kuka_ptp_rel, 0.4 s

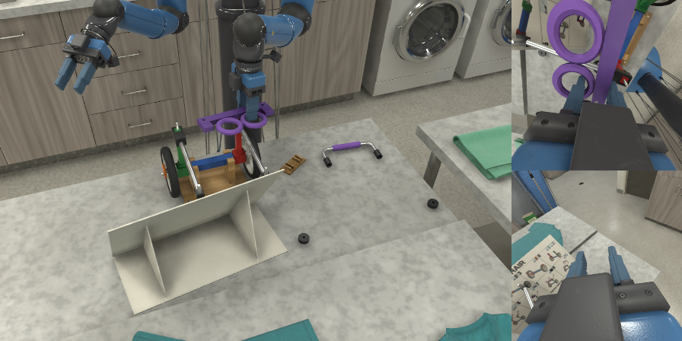R joints 29 -3 127 4 -59 -3, 527 -445 413, 82 -38 -43, -42 -91 0, 40. L joints -30 22 95 0 -112 -37, 500 -28 290, 7 -4 -100, -92 -39 -5, 40. Torso joints 842. Base. Camera 1556 -111 1062, -73 7 -68, 10 100 0

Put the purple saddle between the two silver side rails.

R: PTP_REL {A1 0.04, A2 0.03, A3 -0.06, A4 0.04, A5 0.01, A6 -0.03}
L: PTP_REL {A1 -5.72, A2 1.94, A3 -3.93, A4 -0.06, A5 -0.65, A6 -0.09}
L: GRIP(28.4)
